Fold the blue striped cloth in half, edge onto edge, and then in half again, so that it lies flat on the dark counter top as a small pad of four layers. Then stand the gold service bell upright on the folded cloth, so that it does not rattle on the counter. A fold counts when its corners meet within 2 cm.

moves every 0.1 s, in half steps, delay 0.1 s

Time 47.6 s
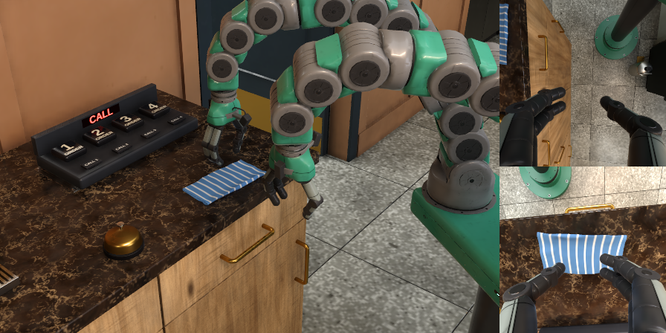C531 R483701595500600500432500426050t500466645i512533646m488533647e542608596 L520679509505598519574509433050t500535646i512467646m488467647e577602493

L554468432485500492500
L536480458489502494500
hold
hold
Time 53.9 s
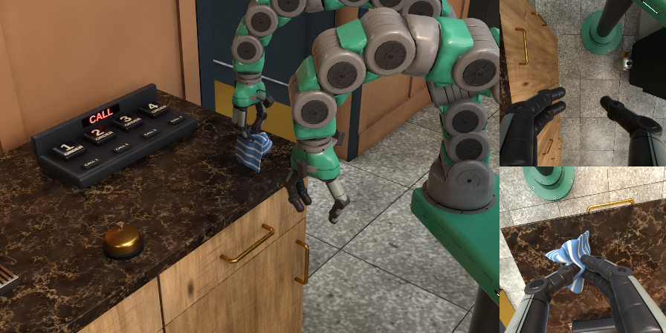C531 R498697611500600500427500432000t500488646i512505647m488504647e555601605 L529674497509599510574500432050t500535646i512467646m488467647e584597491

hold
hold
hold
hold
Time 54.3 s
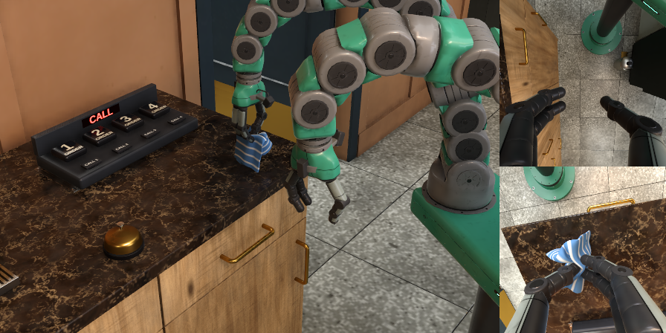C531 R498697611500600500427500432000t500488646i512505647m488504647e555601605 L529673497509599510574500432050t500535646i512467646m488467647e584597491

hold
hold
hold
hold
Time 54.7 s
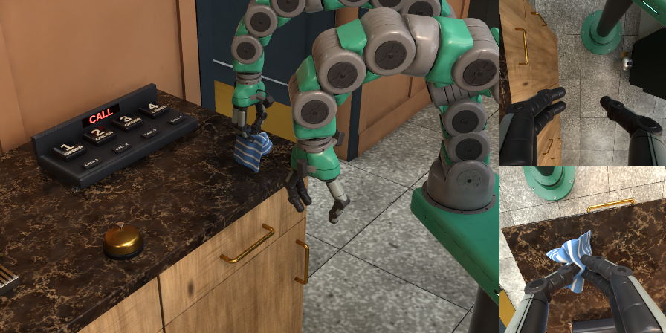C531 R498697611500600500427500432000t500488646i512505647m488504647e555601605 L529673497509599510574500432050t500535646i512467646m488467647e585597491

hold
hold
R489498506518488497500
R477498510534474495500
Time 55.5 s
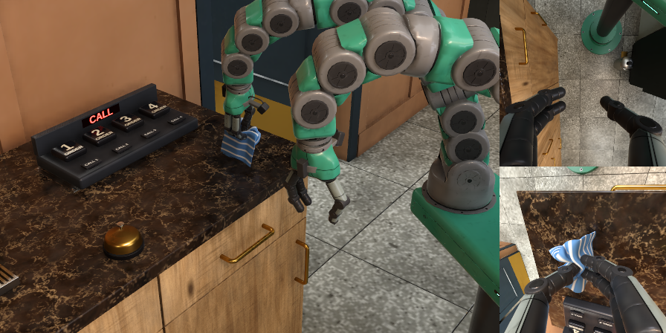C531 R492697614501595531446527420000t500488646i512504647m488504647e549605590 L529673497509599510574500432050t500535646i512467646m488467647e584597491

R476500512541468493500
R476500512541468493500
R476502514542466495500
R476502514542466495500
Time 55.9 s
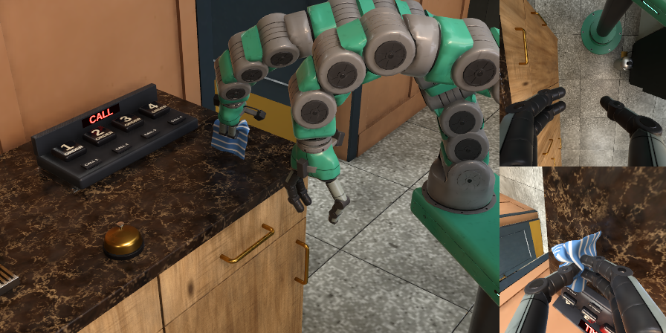C531 R486696618495581558469554422000t500488646i512504646m488504647e547614574 L529673497509599510574500432050t500535646i512467646m488467647e584597491

R476502514541466493500
R476502514541466493500
R474502512542466495500
R476500512538468496500
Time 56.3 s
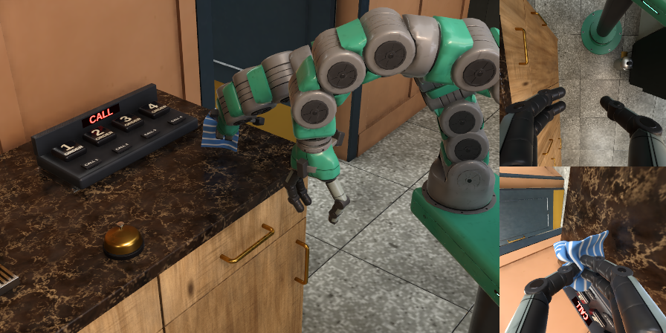C531 R480696622482561577490577437000t500489646i512504646m488504646e549625562 L529673497509599510574500432050t500535646i512467646m488467647e584597491

R487500508524480496500
hold
hold
R500500500
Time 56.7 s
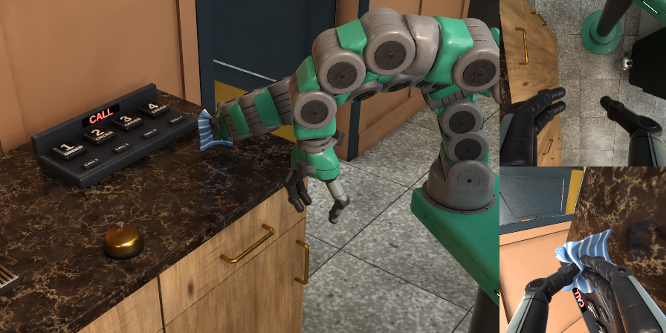C531 R478696623474550582499585448000t500489646i512504646m488504646e552633555 L529673497509599510574500432050t500535646i512467646m488467647e584597491

hold
hold
hold
hold
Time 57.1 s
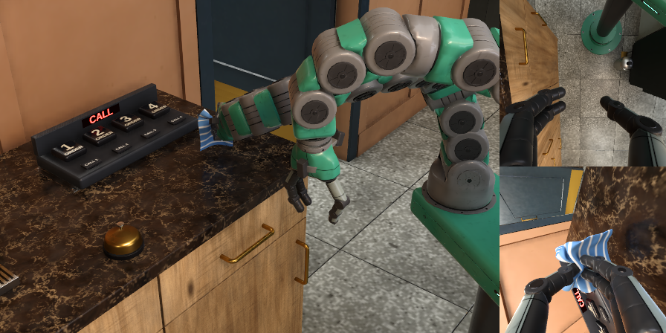C531 R478696623474550582499585448000t500489646i512504646m488504646e552632555 L529673497509599510574500432050t500535646i512467646m488467647e584597491

hold
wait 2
R504520487
R508540474
R512544464
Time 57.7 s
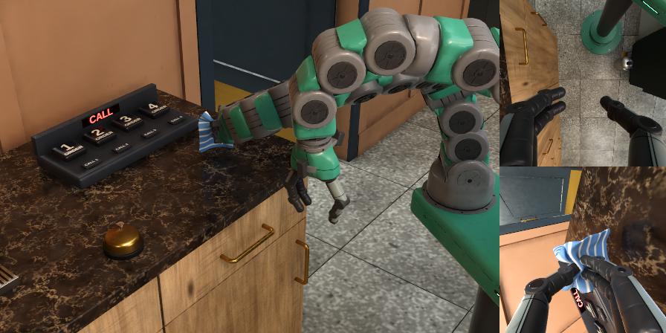C531 R478699621474550582499585448000t500489646i512504646m488504646e552633554 L529673497509599510574500432050t500535646i512467646m488467647e584597491

R515538455502498498500
R517534453
R516532451500500498500
R516528451500500498500
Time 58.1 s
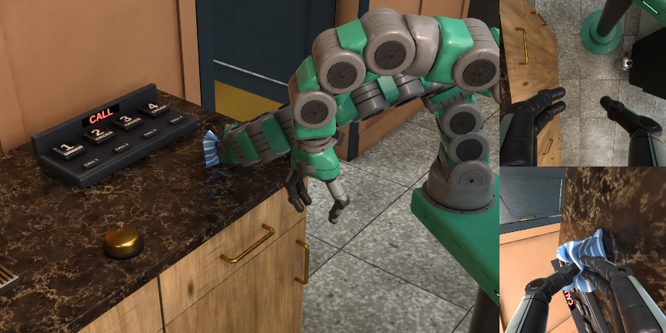C531 R481707612473550583500586448000t500489646i512504646m488504646e554640547 L529673497509599510574500432050t500535646i512467646m488467647e584597491

R516526449
R514524451500500498500
R515522453
R512518462500500498500
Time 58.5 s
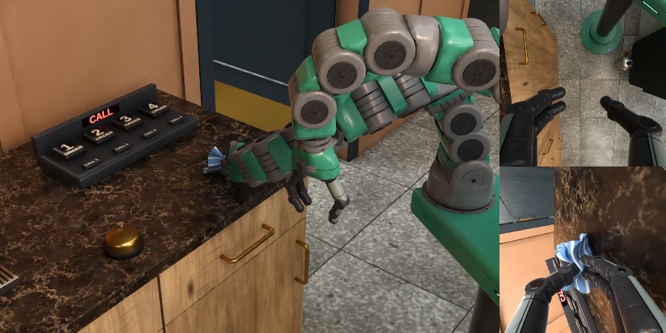C531 R485713601473550583501586449000t500489646i512504646m488504646e556644541 L529673497509599510574500432050t500535646i512467646m488467647e584597491

R509514470
R505508483500500498500
hold
hold
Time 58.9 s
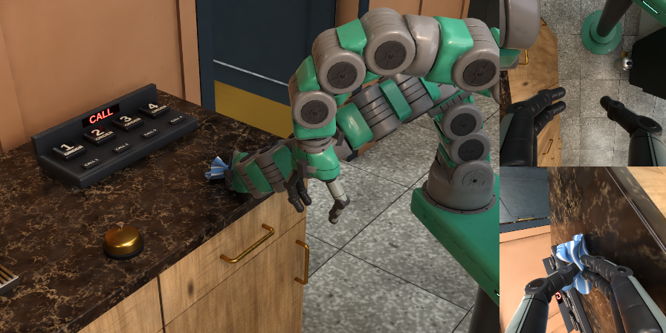C531 R487715596474550583502586449000t500489646i512504646m488504646e558646537 L529673497509599510574500432050t500535646i512467646m488467647e584597491

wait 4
R502498498t500510496
R503496493t500500498i500504500m500504500
R503494491t500483500i500521501m500521501
R503494491t500476501i500535501m500534501
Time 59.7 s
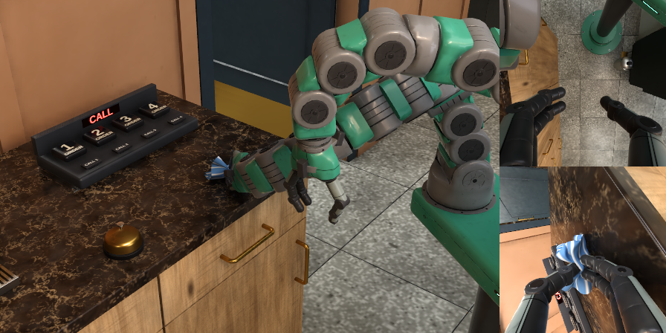C531 R487715595474550583502586449000t500488646i512505646m488504646e558645537 L529673497509599510574500432050t500535646i512467646m488467647e584597491

R503494491t500473500i500530500m500528500
R502494489i500520499m500520499
R502498489t500491499i500516499
R502498489i500515499m500508499
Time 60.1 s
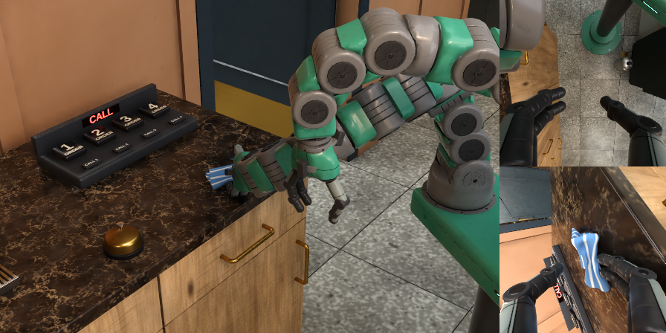C531 R487713593474550583502586449054t500461646i512531647m488534647e559644536 L529673497509599510574500432050t500535646i512467646m488467647e584597491

R502498489i500515499m500507499
R502494489498500498500i500515499m500506499
R504468487484498490500i500514500m500505500
R506442489469494483500m500501501
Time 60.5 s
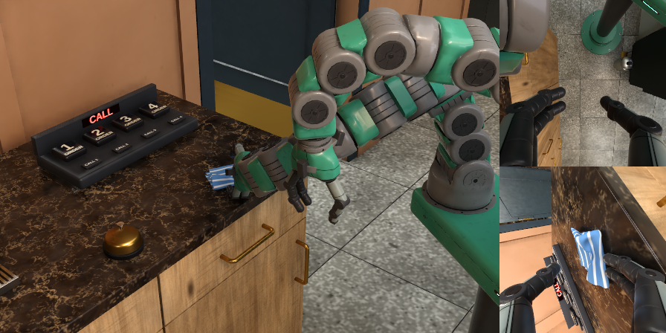C531 R488712591474551582503585448065t500458645i512539646m488542646e560643536 L529673497509599510574500432050t500535646i512467646m488467647e584597491

R502442500458494480500i500499500m500498500
R494460515456494481500i500494500m500497500
R490474526457496483500i500493500
R489480530457496485500
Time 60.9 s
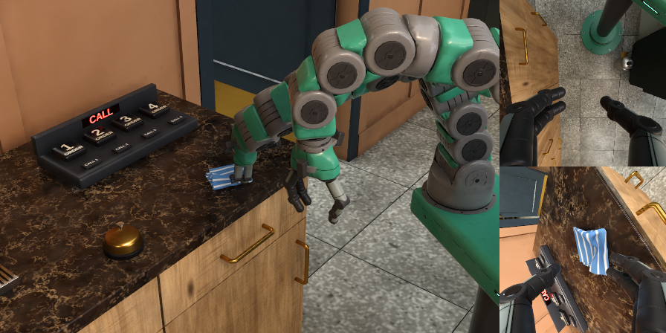C531 R488702591479574563516567427069t500458645i512546646m488542646e558620550 L529673497509599510574500432050t500535646i512467646m488467647e584597491

R489482534457496485500
R488482538457496483500
R486484539457494483500
R486484539457494485500
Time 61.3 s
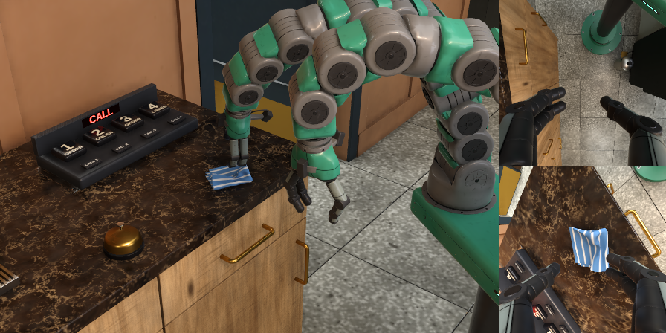C531 R486698597488593536524537411067t500458645i512542646m488541646e552607577 L529673497509599510574500432050t500535646i512467646m488467647e585597491

R488484540457496485500
R488488538459496484500
R492494524474498490500
R497500509
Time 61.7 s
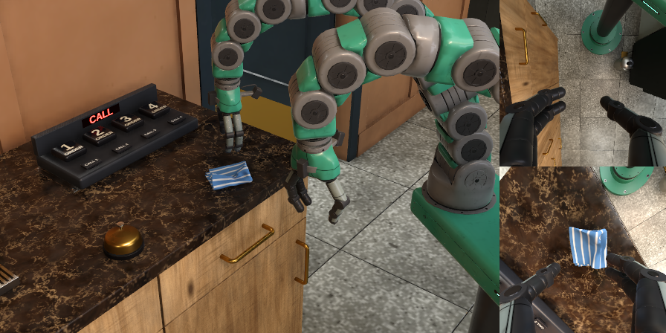C531 R484695605499600504530504405066t500458645i512542646m488541646e545605604 L529673497509599510574500432050t500535646i512467646m488467647e585597491

hold
hold
R498508500500520500500t500494500i500505500m500505500
R498516502500540500500t500488500i500511500m500511500
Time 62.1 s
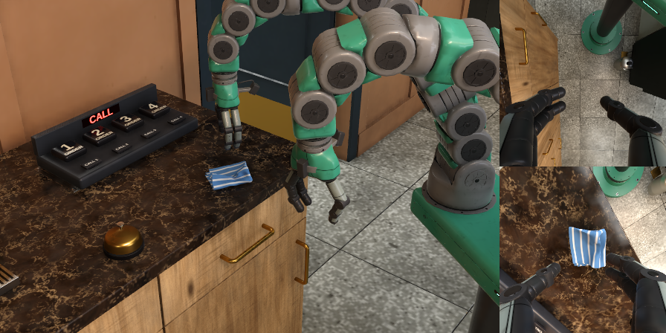C531 R483695606500600500531500405066t500458645i512542646m488541646e543606607 L529673497509599510574500432050t500535646i512467646m488467647e584597491

R501518504500548500500t500484500i500515500m500516500
R501518504500550500500t500485500i500517500m500518500
R500518502500550500500t500486500i500515500m500516500
R501518504500548500500t500490500i500511500
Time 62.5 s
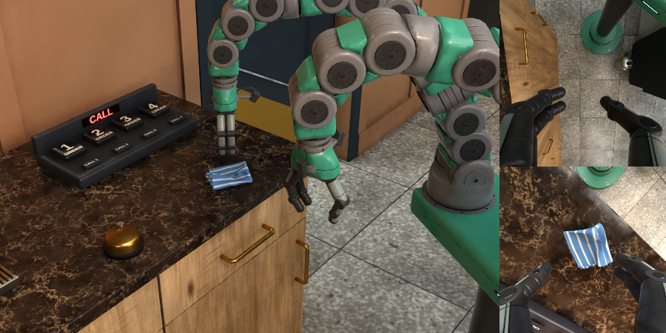C531 R483698607500600500498500400098t500442646i512557647m488557647e543607607 L529673497509599510574500432050t500535646i512467646m488467647e584597491

R499518504500548500500t500493500
R499518504500548500500t500495500
R500518502500548500500t500498500
R500518502500550500500
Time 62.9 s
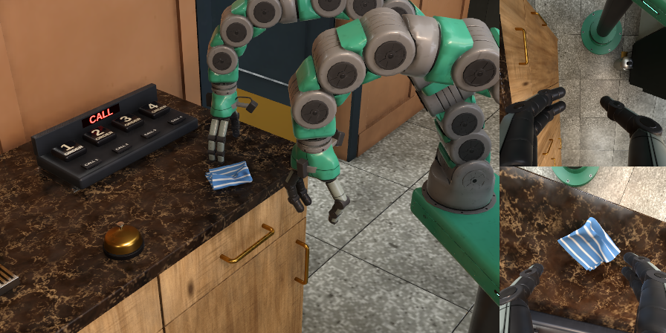C531 R483702607500600500462500407119t500431646i512568646m488567647e541609607 L529673497509599510574500432050t500535646i512467646m488467647e584597491

R501518504500550500500t500501500
R499516504500548502500
R499516504500548502500
R498518502500548500500
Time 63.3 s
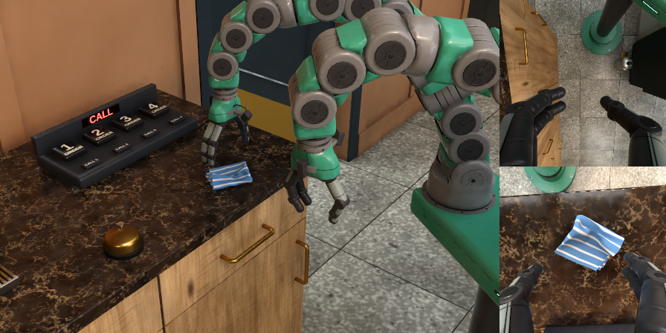C531 R483706608500600500431500427119t500431646i512568646m488567647e541610607 L529673497509599510574500432050t500535646i512467646m488467647e584597491

R500522502500546500500
R500528502500540500500
R500538502500524500500
R502548502
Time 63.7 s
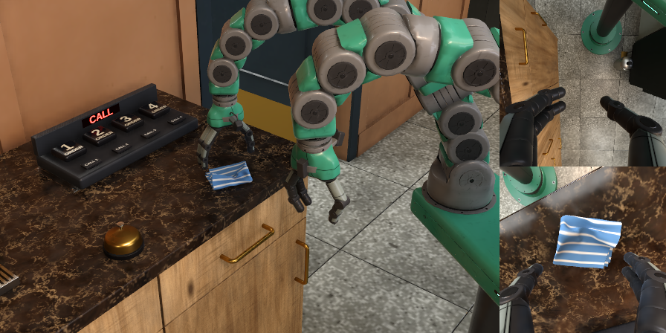C531 R483711608500600500411500455119t500431646i512568646m488567647e539612606 L529673497509599510574500432050t500535646i512467646m488467647e584597491

R502544502500502500500
R500530500
R498514500
hold
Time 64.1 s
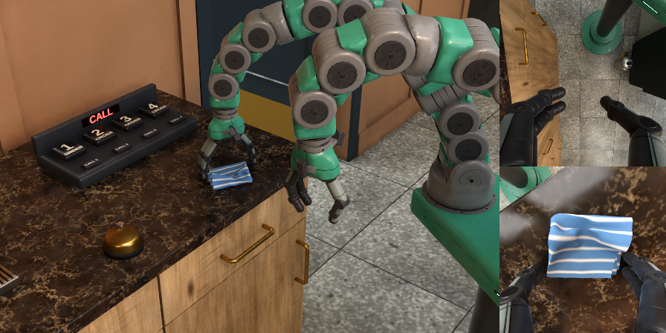C531 R483720609500600500409500458119t500431646i512568646m488567647e537616606 L529673497509599510574500432050t500535646i512467646m488467647e584597491

hold
hold
R498502498t500505500i500494500m500495500
Rt500511500i500488500m500489500
R496502499t500507500i500499500m500499500
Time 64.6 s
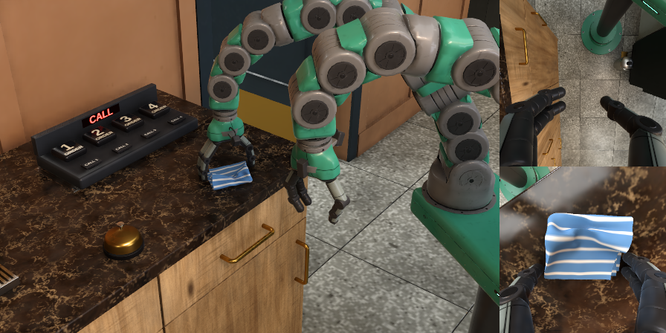C531 R483720609500600500409500458114t500434646i512565646m488565646e536617606 L529673497509599510574500432050t500535646i512467646m488467647e584597491

R496502499t500503501i500498501m500497501
R495504497t500506501i500495501m500495501
R495504497t500508501i500492501m500492501
R495504497
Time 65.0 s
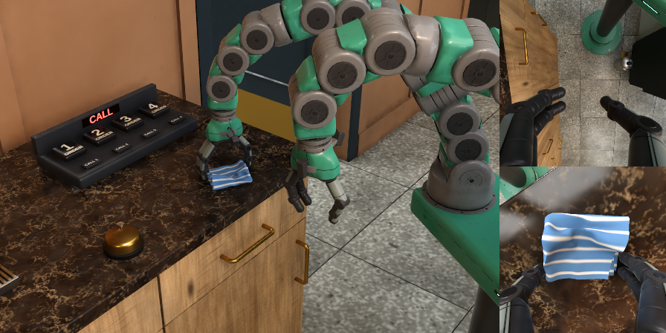C531 R482720608500600500409500458103t500440646i512560647m488560647e536617606 L529673497509599510574500432050t500535646i512467646m488467647e584597491

Rt500507501i500494501m500493501
R500506498t500506500i500494500
Rt500506500m500494500
Rt500506500i500494500m500494500
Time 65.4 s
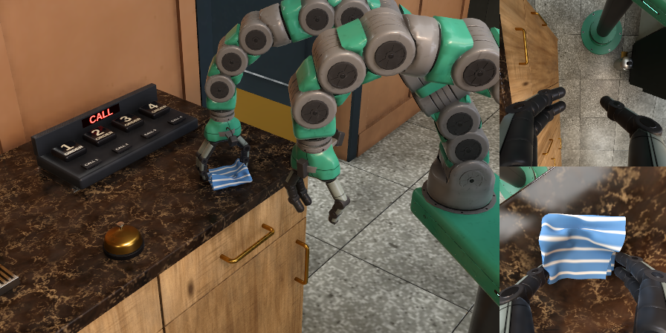C531 R481720608500600500409500458092t500446647i512555647m488556647e535617606 L529673497509599510574500432050t500535646i512467646m488467647e584597491

Rt500506500i500495500m500493500
R502504500500500500500t500508500i500493500m500492500
R504494501497504509500t500517499i500486500m500485500
R504486501492506515500t500525497i500480499m500479499
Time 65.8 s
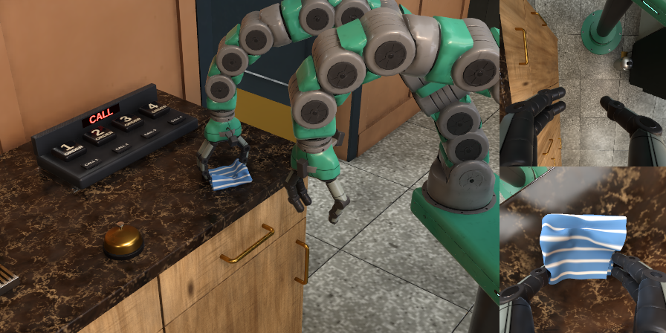C531 R481720608499600500409499459081t500451646i512549647m488549647e535617606 L529673497509599510574500432050t500535646i512467646m488467647e584597491

R502488502494504511500t500523496i500481498m500481498
R504496501t500522494i500479496m500479496
R504500501t500520494i500479495m500479495
Rt500511498i500486498m500486498
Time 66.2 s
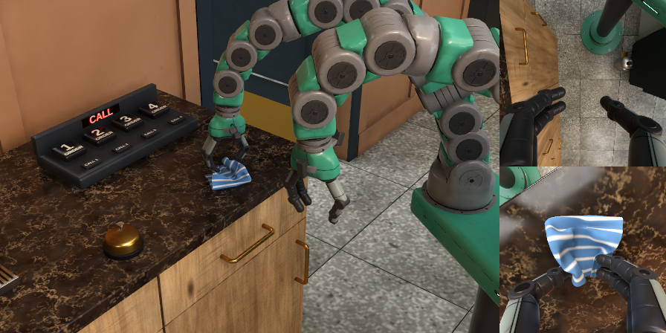C531 R482718608492600497408492461026t500481641i512524644m488524644e540614608 L529673497509599510574500432050t500535646i512467646m488467647e584597491

R504498499t500502501i500494500m500494500
Rt500497503i500499502m500499502
R502500502t500496503i500501502m500501502
R502500502t500496503i500502502m500502502
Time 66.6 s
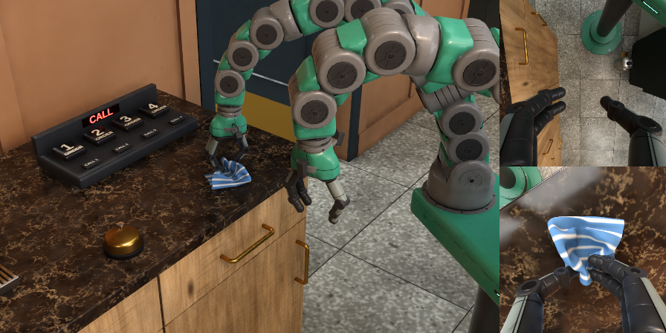C531 R482718608492600497408492461012t500486642i512515644m488515644e541614608 L529673497509599510574500432050t500535646i512467646m488467647e584597491

R502500502
R502500500t500498502
R502500500t500498501
R504500501i500501501m500501501
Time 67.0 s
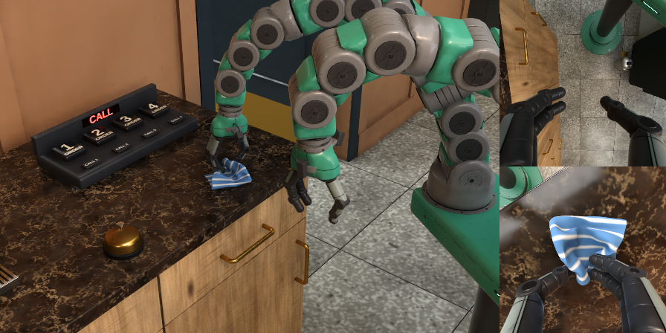C531 R483718608492600497408492461017t500482645i512517645m488517646e541614608 L529673497509599510574500432050t500535646i512467646m488467647e584597491

hold
R502500502
R502500500
R502500500
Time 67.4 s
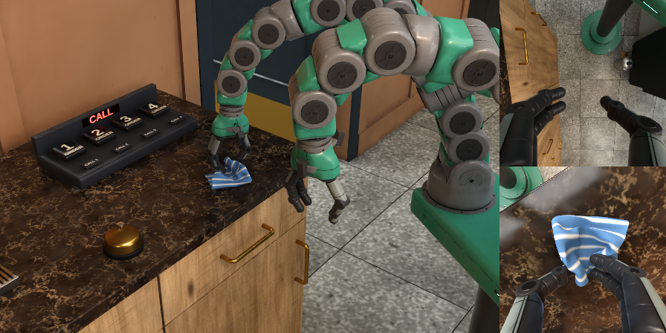C531 R484718608492600497408492461020t500481645i512518646m488518646e542614608 L529673497509599510574500432050t500535646i512467646m488467647e584597491

R500506500502500498500
R500510500503500493500
R500512500503500493500
R500510500501500496500t500499501
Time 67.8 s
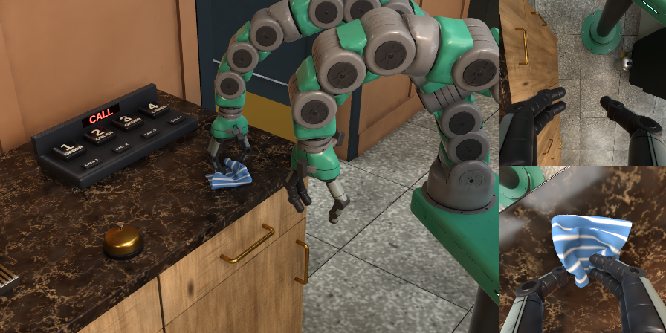C531 R484719608495600498408494461019t500481645i512518646m488517646e541614608 L529673497509599510574500432050t500535646i512467646m488467647e584597491

R502510500501500496500
hold
hold
R502508502
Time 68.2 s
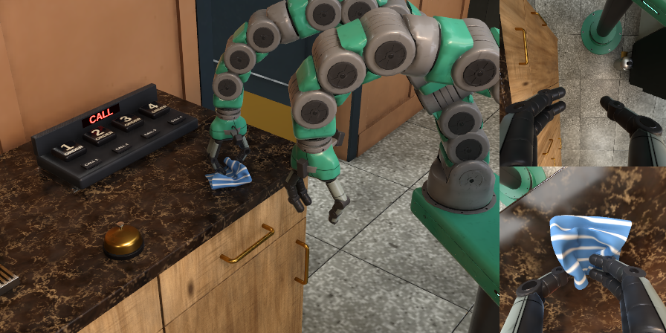C531 R483719608496600499408496461019t500481645i512517646m488517645e539615607 L529673497509599510574500432050t500535646i512467646m488467647e584597491

R502506502t500496500i500505500m500505501
Rt500489501i500512501m500513502
Rt500484500i500517500m500517501
R502506500t500486499i500515500m500518501
R500506498t500489499i500513500m500517501
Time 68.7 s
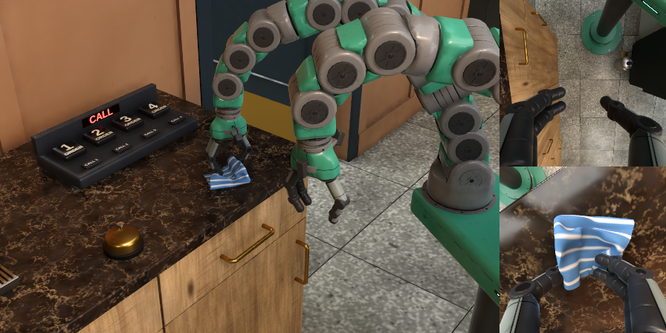C531 R483719609496600499408496461040t500469646i512528646m488525645e539615607 L529673497509599510574500432050t500535646i512467646m488467647e584597491

Rt500496500i500509500m500515501
R500506498t500500501i500506500m500512501
Rt500501500m500510502
R500504498t500501500
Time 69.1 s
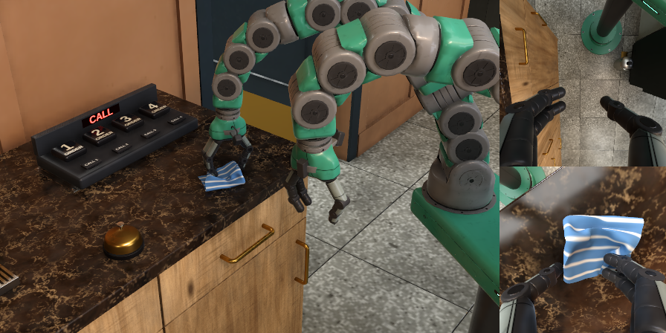C531 R483719608496600499408496461058t500463646i512539646m488537645e539615607 L529673497509599510574500432050t500535646i512467646m488467647e584597491

Ri500500501m500506502
R500506498i500498501m500504502
Ri500496500m500503502
Ri500496500m500502502
Ri500496500m500502501
Ri500498500m500502501
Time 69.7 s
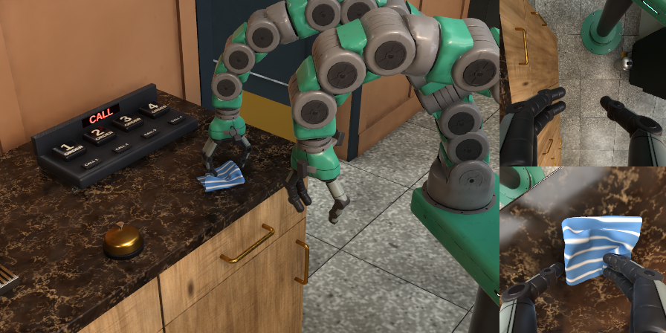C531 R483719608496600499408495461056t500464645i512536647m488538647e539615607 L529673497509599510574500432050t500535646i512467646m488467647e584597491

R502506500t500496500i500503500m500506501
R502502500t500491500i500509500m500512500
R502498500t500486500i500514500m500520500
R500498498t500486500i500515500m500523499
R498498498m500518498
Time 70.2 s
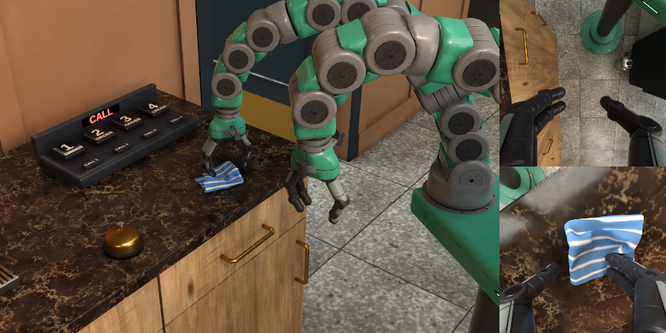C531 R483719608496600499408496461073t500455646i512543647m488547647e539615607 L529673497509599510574500432050t500535646i512467646m488467647e584597491

R496496499m500506499
R496496499m500495500
R495496497m500491501
R495494497
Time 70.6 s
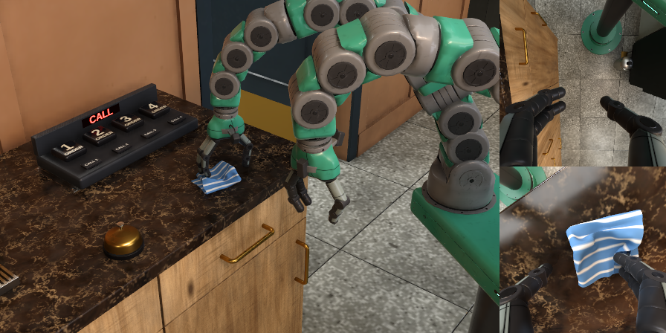C531 R482718608497600499408497461093t500446646i512553647m488561646e538615606 L529673497509599510574500432050t500535646i512467646m488467647e584597491

R496494499m500496500
R496494499
R496492499
R496488499
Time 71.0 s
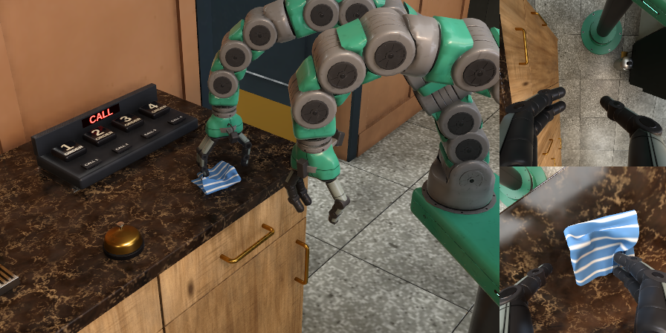C531 R481717607497600499408497461090t500446646i512553647m488553647e538615606 L529673497509599510574500432050t500535646i512467646m488467647e584597491

R496480499
R495474497
R495468497
R496466499
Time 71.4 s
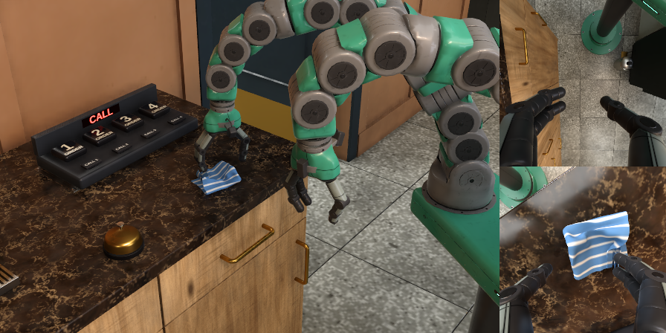C531 R480713607497600499408497461090t500446646i512553647m488553647e538613606 L529673497509599510574500432050t500535646i512467646m488467647e584597491

R498478500
R500492500
hold
hold
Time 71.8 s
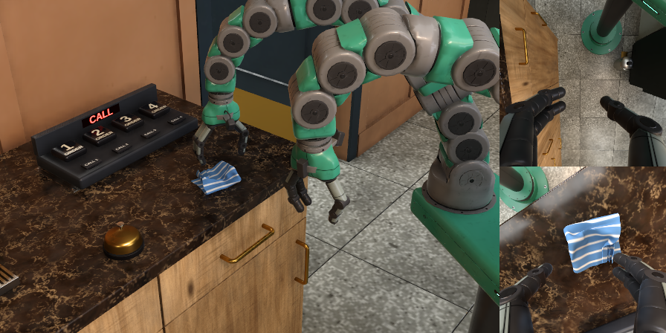C531 R480708607497600499408497461090t500446646i512553647m488553647e539612605 L529673497509599510574500432050t500535646i512467646m488467647e584597491

R500500500500498502500t500504500i500495500m500494500
R498502500498496502500t500510500i500489500m500489500
R498502502498496502500t500510500i500489500m500488500
R498502502498496502500t500508500i500488500m500488500
R498502502498494502500t500505500i500488500m500488500
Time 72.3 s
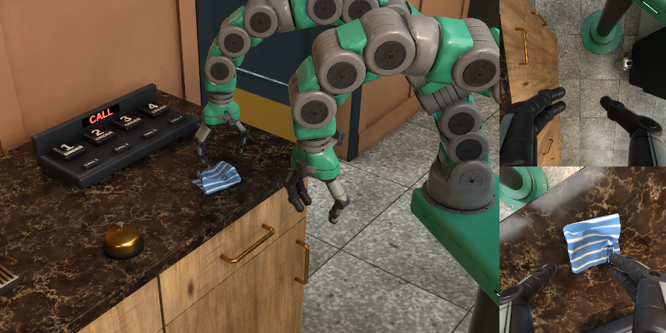C531 R479708607496600498409495459073t500454646i512544647m488544647e539612606 L529673497509599510574500432050t500535646i512467646m488467647e584597491

Rt500505500i500488500m500488500
R500504500500494500500t500506500i500488500m500488500
R498504500500494502500t500511500i500488500m500488500
R498502502498496502500t500512500i500487500m500488500
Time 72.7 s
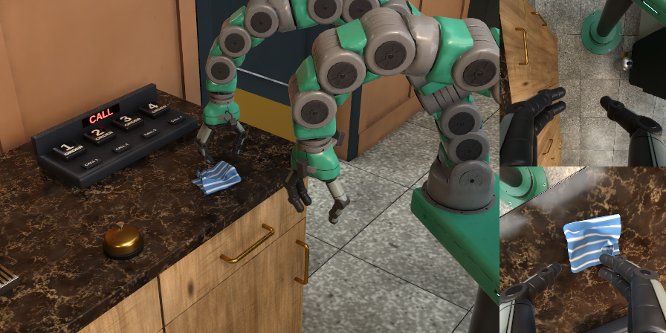C531 R479709607495600497411494455053t500460646i512531647m488530647e540612607 L529673497509599510574500432050t500535646i512467646m488467647e584597491

R498502502498496502500t500512500i500487500m500488500
R498502502498494502500t500512500i500494500m500495500
R498502502t500513500i500495500m500495500
R500504502500496502500t500503499i500496499m500496499
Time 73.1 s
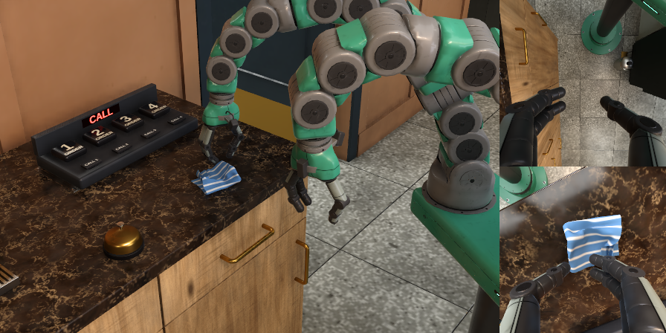C531 R479709607493600496412492452025t500475646i512517647m488517647e540612608 L529673497509599510574500432050t500535646i512467646m488467647e584597491

R500504502500494502500t500509496i500490497m500489497
R500502500498494500500t500502500i500499500m500499500
R498502500498494500500t500508498i500496498m500497498
R498502502498496502500t500498502i500504501m500504501
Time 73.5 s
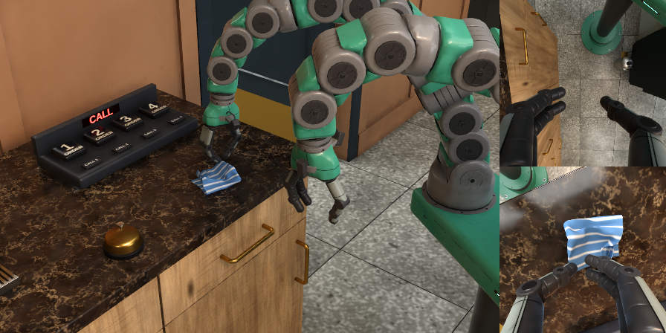C531 R478710608493600495414491449009t500484644i512511645m488510645e540612609 L529673497509599510574500432050t500535646i512467646m488467647e584597491

R500502502498496502500t500499501m500503501
R500502502498494502500
R498504502
R498502502500496502500
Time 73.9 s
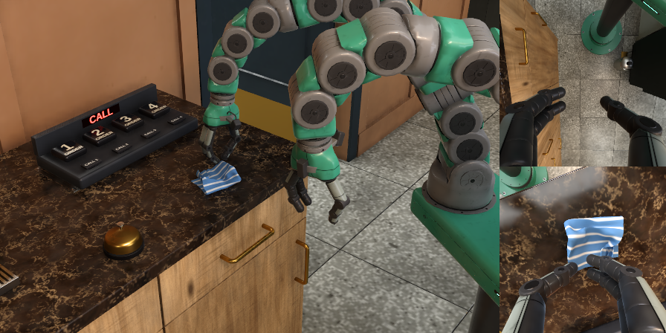C531 R478710608491599494417489446012t500484645i512514646m488514646e540612611 L529673497509599510574500432050t500535646i512467646m488467647e584597491

R498502502500494502500
R498502502498494502500
R498502502498496502500
R498500500
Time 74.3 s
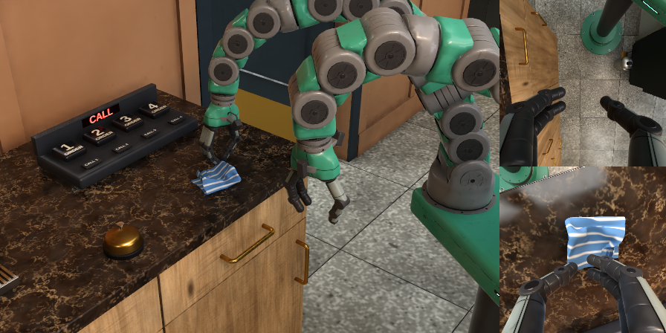C531 R478711608490599493419488443013t500484645i512514646m488514646e541612612 L529673497509599510574500432050t500535646i512467646m488467647e584597491

hold
hold
hold
R505508503
R507518507
